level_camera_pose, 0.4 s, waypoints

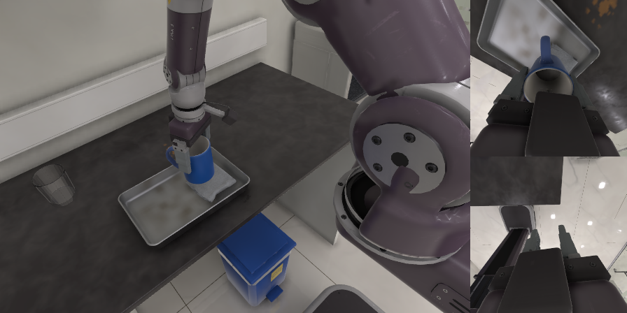R 423 398 792, 0 100 -1, 65 0 76, 40. L -131 470 519, -9 100 4, 42 0 91, 80. Camera 609, -5 68 73, 100 7 0
R606599448500600499565500576040 L467617380491600504542500591080

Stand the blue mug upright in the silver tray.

L447620367491600505546500589063
